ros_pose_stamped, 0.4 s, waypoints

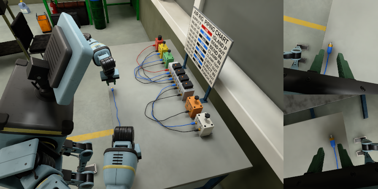R 400 -273 74, 0 -26 -97, -100 1 -1, 34. L 381 297 76, 0 26 -97, 100 1 0, 32. Base. Camera 387 -548 861, 16 66 -74, 97 -23 0
right_pose: {position: {x: 0.3996, y: -0.2728, z: 0.0743}, orientation: {x: 0.698, y: -0.705, z: 0.093, w: 0.091}}
right_gripper: {position: 0.0338}
left_pose: {position: {x: 0.3815, y: 0.2975, z: 0.0757}, orientation: {x: -0.699, y: -0.703, z: -0.093, w: 0.091}}
left_gripper: {position: 0.0320}
base: {forward: 0.0000, left: 0.0000, turn_left: 0.000}

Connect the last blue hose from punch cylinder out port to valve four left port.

right_pose: {position: {x: 0.3936, y: -0.2765, z: 0.0393}, orientation: {x: 0.698, y: -0.704, z: 0.090, w: 0.092}}
right_gripper: {position: 0.0290}
left_pose: {position: {x: 0.3827, y: 0.3023, z: 0.0407}, orientation: {x: -0.699, y: -0.703, z: -0.093, w: 0.091}}
left_gripper: {position: 0.0256}
base: {forward: 0.0003, left: 0.0001, turn_left: 0.000}
